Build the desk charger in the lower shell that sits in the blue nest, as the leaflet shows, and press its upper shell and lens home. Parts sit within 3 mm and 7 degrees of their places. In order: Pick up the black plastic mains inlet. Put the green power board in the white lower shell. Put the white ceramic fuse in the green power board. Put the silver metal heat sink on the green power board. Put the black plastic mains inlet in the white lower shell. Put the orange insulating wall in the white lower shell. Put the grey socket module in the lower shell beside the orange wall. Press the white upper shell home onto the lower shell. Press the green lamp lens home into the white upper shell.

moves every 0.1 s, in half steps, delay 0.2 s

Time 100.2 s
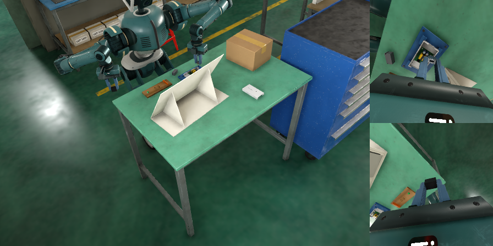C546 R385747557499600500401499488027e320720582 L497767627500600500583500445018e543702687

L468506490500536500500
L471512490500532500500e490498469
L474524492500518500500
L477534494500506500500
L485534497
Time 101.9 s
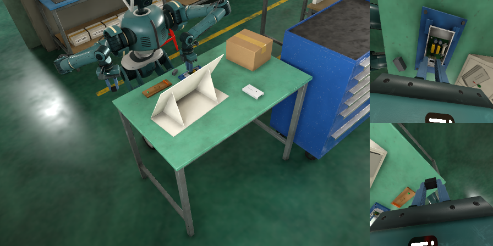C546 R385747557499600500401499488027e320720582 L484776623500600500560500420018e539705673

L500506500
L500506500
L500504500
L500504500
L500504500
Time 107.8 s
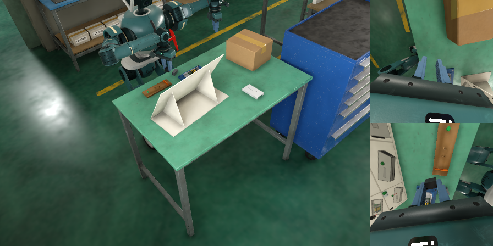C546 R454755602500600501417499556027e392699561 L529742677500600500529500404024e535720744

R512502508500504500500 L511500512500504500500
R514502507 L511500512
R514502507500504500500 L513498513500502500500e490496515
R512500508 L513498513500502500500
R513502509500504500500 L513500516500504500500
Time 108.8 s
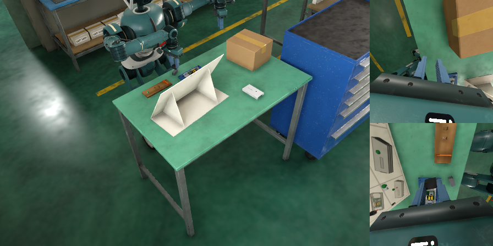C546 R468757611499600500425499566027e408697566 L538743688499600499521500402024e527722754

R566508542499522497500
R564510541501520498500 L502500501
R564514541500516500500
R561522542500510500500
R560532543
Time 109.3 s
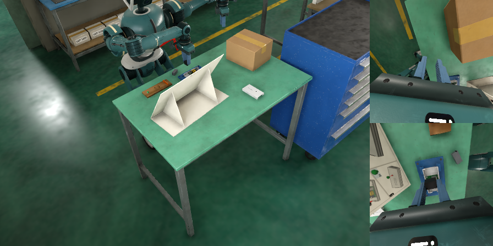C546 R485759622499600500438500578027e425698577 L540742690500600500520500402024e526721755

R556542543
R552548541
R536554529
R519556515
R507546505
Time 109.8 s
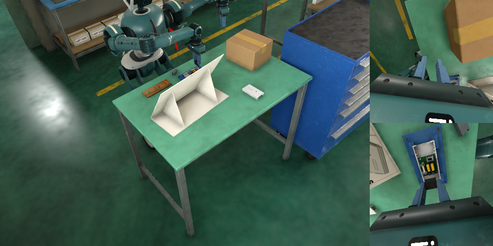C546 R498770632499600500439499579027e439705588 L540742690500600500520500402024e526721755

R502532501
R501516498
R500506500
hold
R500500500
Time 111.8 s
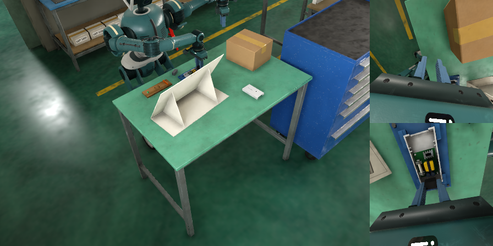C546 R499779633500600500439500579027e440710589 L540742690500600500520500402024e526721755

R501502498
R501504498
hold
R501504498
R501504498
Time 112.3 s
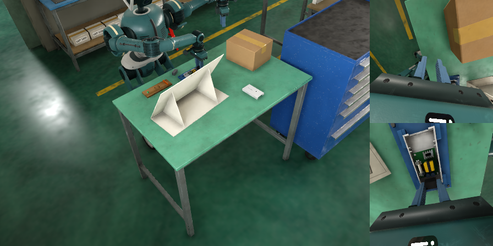C546 R499780633500600500439499579027e440710589 L540742690500600500520500402024e526721755

R501504498
R501504498
R500506500
hold
R500500500
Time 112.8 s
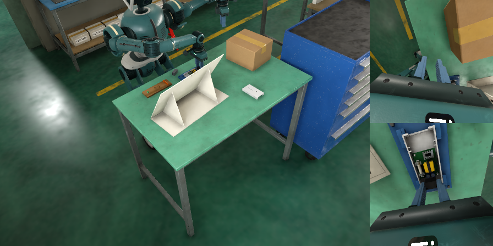C546 R499780633499600500439499579027e440710589 L540742690500600500520500402024e526721755

hold
hold
hold
hold
hold
R500500500500500500515
R500500500500500500507
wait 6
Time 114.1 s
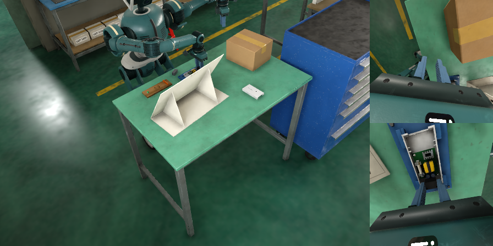C546 R499781633500600500439500579034e440711589 L540742690500600500520500402024e526721755

hold
R500494500
R500488500
R501484498
R501484498
R500488500
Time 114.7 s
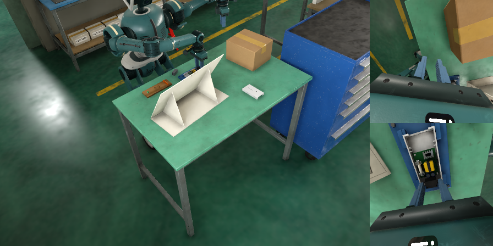C546 R499779633500600500439500579034e440710589 L540742690500600500520500402024e526721755

hold
hold
hold
R500500500500500500475
hold
hold
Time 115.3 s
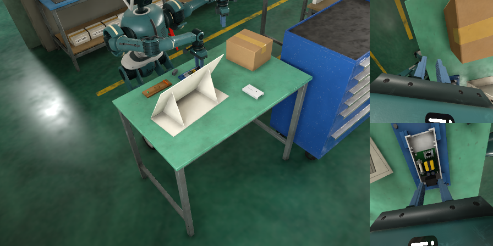C546 R499777633500600500439500579034e440709589 L540742690500600500520500402024e526721755

hold
hold
hold
R500502500
hold
R500504500
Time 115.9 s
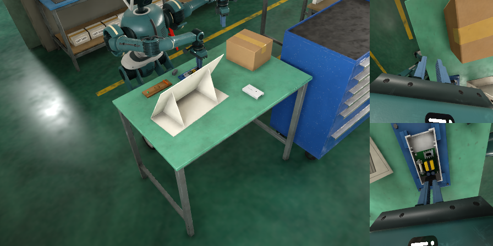C546 R499777633500600500439500579008e440709589 L540742690500600500520500402024e526721755

R500506500
R498506499
R500506500
R500506500
hold
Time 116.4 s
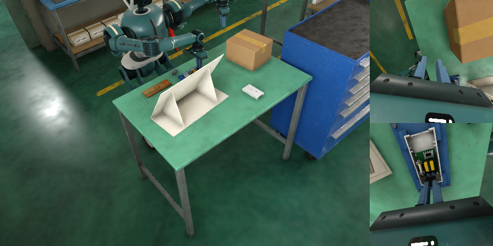C546 R499778633500600500439500579008e440709589 L540742690500600500520500402024e526721755

R500508500
R500510500
R500512500
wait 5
R500500500
R498486499
R489466495
R476452489500500500512
R456462480
R441482472500500500540
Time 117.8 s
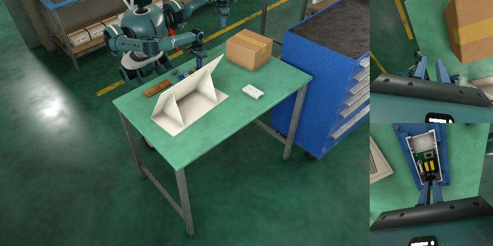C546 R498774632500600500439500579008e438706587 L540742690500600500520500402024e526721755

R435496468502500501540
R435502468502500501535
R435504468
R433502467
R434500469
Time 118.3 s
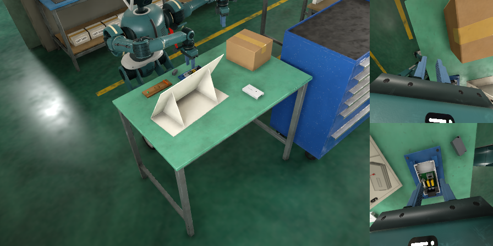C546 R484770625500600501439499579047e428703577 L540742690500600500520500402024e526721755

R435500470
R435502470
R437502469
R435502468e436492473
R435500468
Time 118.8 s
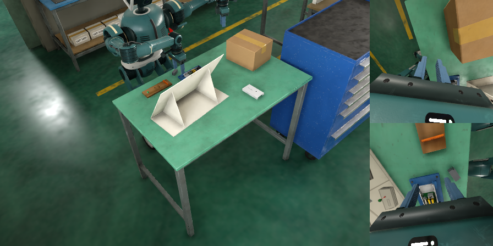C546 R467770617500600501439499579064e412702567 L540742690500600500520500402024e526721755

R434502469
R434508472
R451522479
R470534487
R487532494
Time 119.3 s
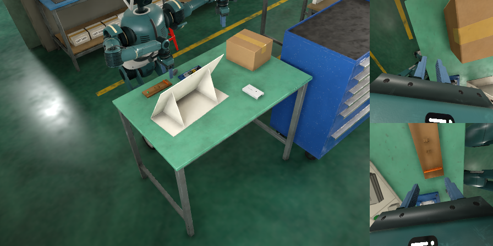C546 R450771609500600501439499579064e394702560 L540742690500600500520500402024e526721756

R496524499
hold
hold
R500500500
hold
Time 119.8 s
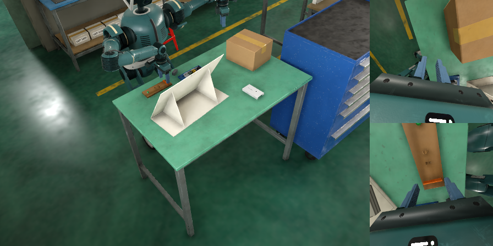C546 R446778607500600501439499579064e391706559 L540742690500600500520500402024e526721756

hold
R502504501500500500494
R502508504
R501512506500502500500
R501516506
R502518504
R502516501
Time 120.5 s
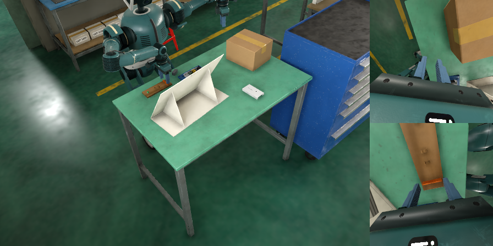C546 R446780608500600501440499580058e393707559 L540742690500600500520500402024e526721756

R500510500
R500506500
R500504500
hold
hold
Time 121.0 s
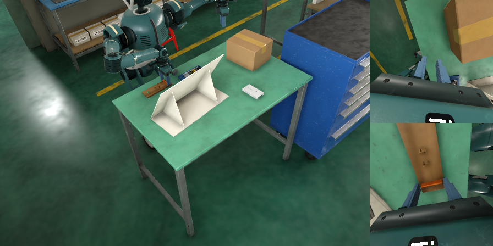C546 R446783609500600501440499580058e394708559 L540742690500600500520500402024e526721756

hold
R500500500500500500494
hold
R500500500500500500494
hold
hold
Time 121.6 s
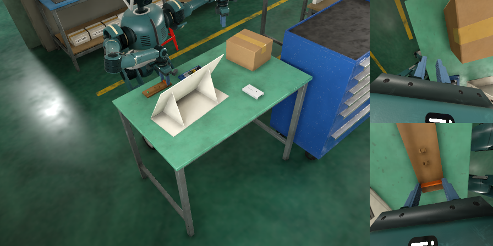C546 R446783609500600501440499580051e394709559 L540742690500600500520500402024e526721756

hold
R500500500500500500504
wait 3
R500490500
R500476500
R500460500e492470504
R503448499
R509444501
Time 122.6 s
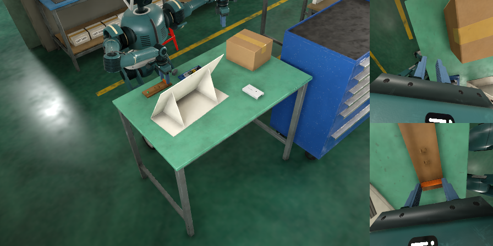C546 R446780609500600501440499580051e393707559 L540742690500600500520500402024e526721756

R518446505
R534462511
R548480515
R555496518
R555502518
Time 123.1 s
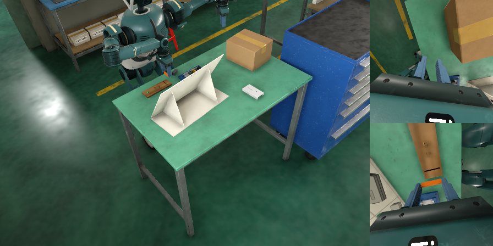C546 R452767610500600501440499580051e394700561 L540742690500600500520500402024e526721756

R555502518
R557500519
R556500521
R556502521
R555502518
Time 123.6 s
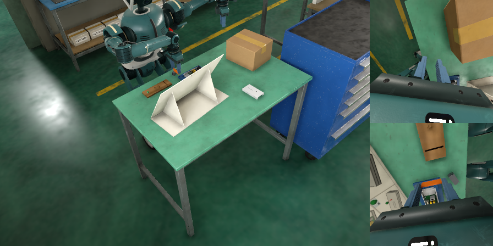C546 R467767616499600501440499580051e412700567 L540742690500600500520500402024e526721756

R555504518
R551508518498498499500
R546516517
R532528510e528510519
R517538504
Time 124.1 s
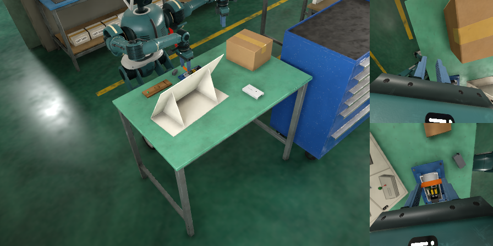C546 R481769620499600500439499579051e424703574 L540742690500600500520500402024e526721756

R506532502
R502522501
R500510500
hold
hold
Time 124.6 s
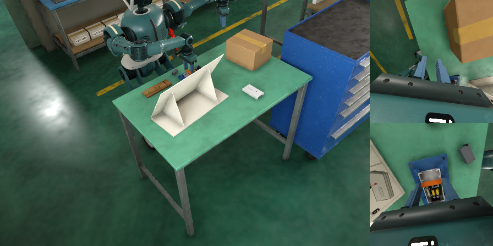C546 R483776621500600500439500579051e426706575 L540742690500600500520500402024e526721755

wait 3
R499500497
hold
R499500497
hold
R500502500
hold
R500504500
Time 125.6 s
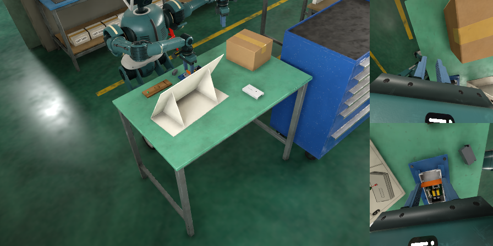C546 R483776621500600500439500579051e426706575 L540742690500600500520500402024e526721755

R500504500
R500504500
R502504501
R500504500
R500504500
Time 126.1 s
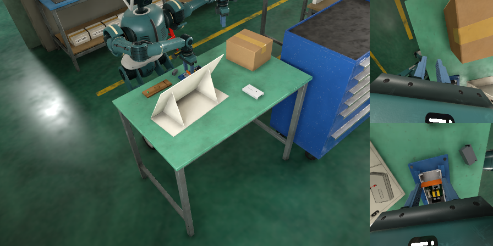C546 R483777621500600500439500579051e426706575 L540742690500600500520500402024e526721755

hold
R500502500
R500504500
hold
R500504500
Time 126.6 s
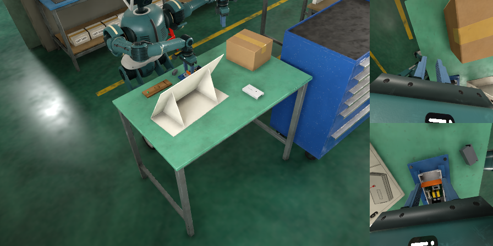C546 R483778621500600500439500579051e426707575 L540742690500600500520500402024e526721755

R500504500
R500504500
R501504498
R500504500
R500504500
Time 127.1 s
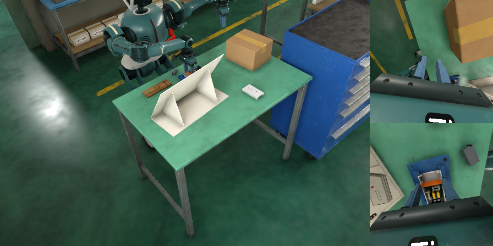C546 R483779621500600500439500579051e426707575 L540742690500600500520500402024e526721755

R500504500
R501504498
hold
hold
hold
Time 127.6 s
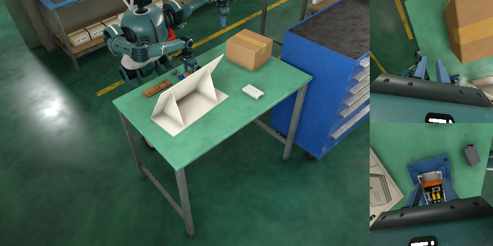C546 R483780621500600500439500579051e427707575 L540742690500600500520500402024e526721755

R500502500
R500504500
hold
R500506500
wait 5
R500504500500500500490
R500502500500500500514
R500502500500500500508
hold
R500500500
hold
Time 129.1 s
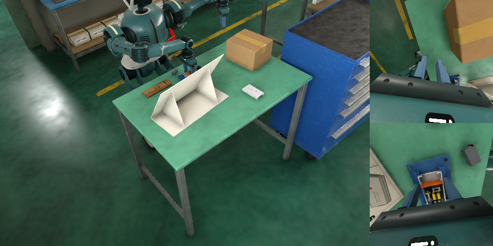C546 R483780621499600500439499579059e427708575 L540742690500600500520500402024e526721755

hold
R500482500
R498460499
R500430500
R499408497
R485400490
R463410477 L498500499
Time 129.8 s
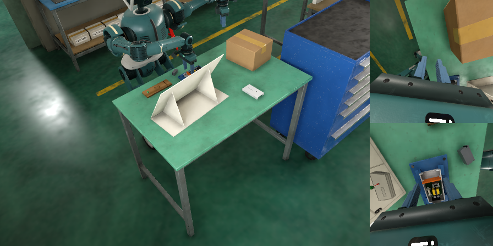C546 R483770620500600501439499579059e424701575 L540742690500600500520500402024e526721755

R437438462500494500500 L488502492500502500500
R419466452500486500500 L475506483500506500500
R410488448500484500500e407496456 L459508472500512500500
R408500447499486502500 L445510463500516500500
R409504445501486503500 L439512458500516500500
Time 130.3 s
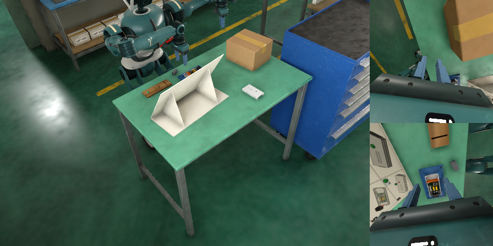C546 R472753613500600500436500576059e411695569 L538742688500600500518500402024e526721755

R409506445502486501500 L437514457500516500521
R406504446502488501500 L437514457500516500500
R406504446499488502495e387518488 L438514456499518502530
R408504447499488502500 L438516456499518502500
R409504445499488502476 L438516453502518501500
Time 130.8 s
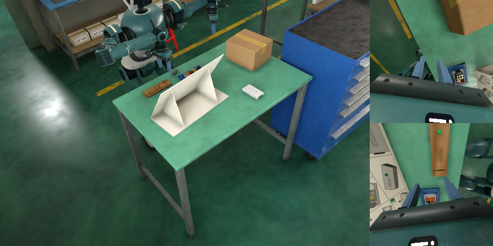C546 R448753599500600501427500568059e384699560 L523745678501600500503500400035e533720747

R407504444501488503500 L437514454500516500500
R407504444501488503483 L437512457499516502500
R408502447500488500500e384530535 L436514459499516502500
R410500448500488500500 L437514454502518501500
R407500444499488502500 L438514453502518501500
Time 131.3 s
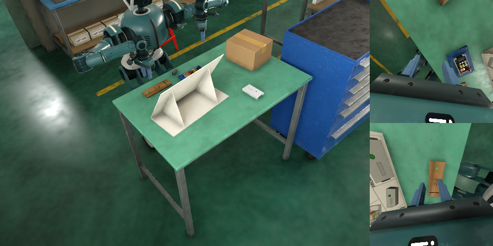C546 R421754584500600501419499558028e347708564 L505749665500600500486500401056e544718723

R409504445499488502500 L438514456500516500500
R418502449500488500500 L436514459497516501500
R429500459500490500500 L434514458497518501500e496490396
R451500469499494502500e463518533 L437514457499518502500
R469500481499496502500 L439518458500518500500
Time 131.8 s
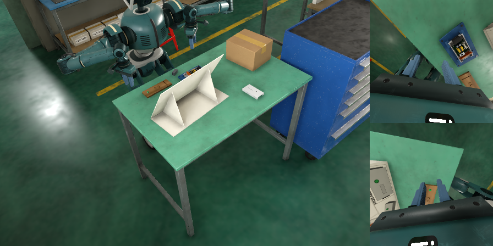C546 R398755570500600501413500549028e324717578 L488753654500600500471500404056e547716694

R485500490 L441524459500518500500
L442530458500518500500
L447538461e470512424
Re501500498 L449546465499504502500
L458554469
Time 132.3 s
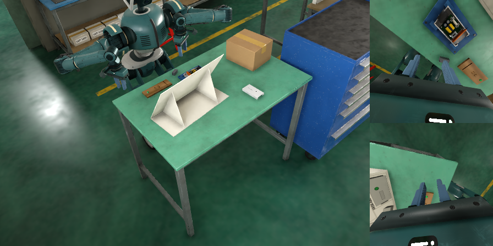C546 R392754566500600500412500547028e321719580 L472760643500600501456501410056e540718669

L463560472
L470560477
L475550480
R500500500 L482536488
L488524492
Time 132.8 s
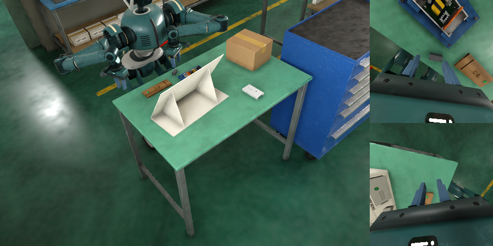C546 R393754566500600500412499547028e321718580 L462774636500600501456501410056e533725658

hold
L498504499
hold
hold
hold
L500502500500500500493
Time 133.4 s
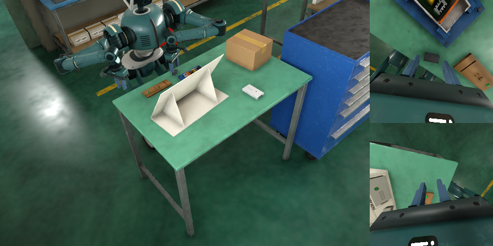C546 R393754566500600500412499547028e321718580 L460778634500600500456500410056e532727656

L499506502
L497514501
L497518501
L497518501
L499514502
L500510500
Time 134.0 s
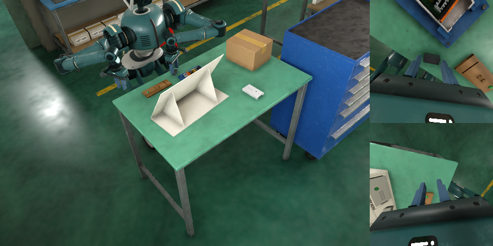C546 R393754566500600500412499547028e321718580 L460782634500600500456500410049e532729656

L501506498
hold
L500502500
hold
hold
L500500500500500500460
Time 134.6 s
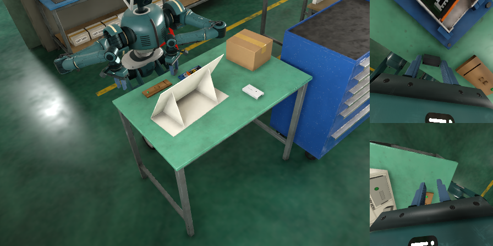C546 R393754566500600500412499547028e321718580 L460783634500600500456500410049e532730656

L500500500500500500460
L500500500500500500460
L500500500500500500490
L500500500500500500490
L500500500500500500490
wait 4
L500488500500498500500
L500476500500494500500
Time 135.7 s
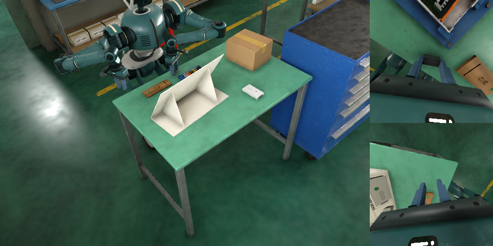C546 R393754566500600500412499547028e321718580 L460783634500600500456500410041e532730656

L500458500500488500500
L500448500500484500500
L506444495500482500500
L512450489500480500500
L516466487500474500500
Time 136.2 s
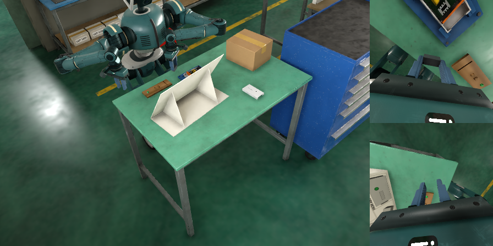C546 R393754566500600500412499547028e321718580 L460774634500600500464500407041e532726656

L519484486500468500500
L521494483500464500500
L525496478500464500500
L527498478500464500500
L527500478500464500500
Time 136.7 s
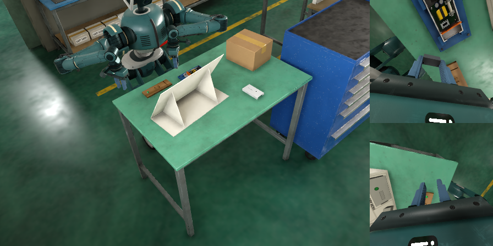C546 R393754566500600500412499547028e321718580 L465768630500600500494500400041e534721659

L527502478500464500500
L527502478498464499500
L527500478498464499500
L527500478500464500500
L525502478500464500500
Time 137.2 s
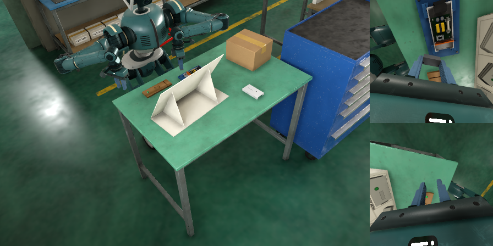C546 R393754566500600500412500547028e321718580 L472768624500600499526500404041e537721663

L522504481500466500500
L521508483500468500500
L520514485500472500500
L513526487500478500500
L507536493500486500500
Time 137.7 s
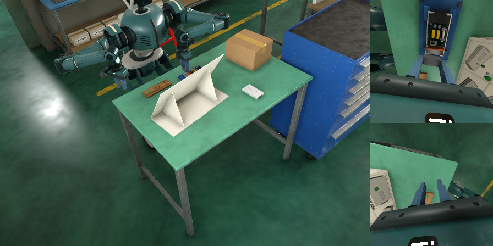C546 R393754566500600500412500547028e321718580 L478769618500600500554500416041e538722665

L504532498500492500500
L501520498
L500510500
hold
hold
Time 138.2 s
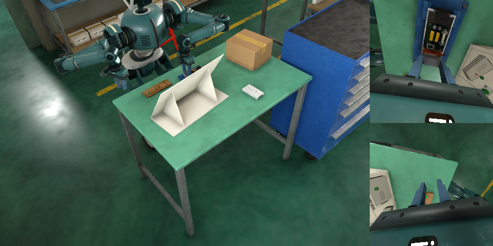C546 R393754566500600500412499547028e321718580 L480776617500600500560500420041e538726665

hold
hold
L498498499
L496500499
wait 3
L500502500
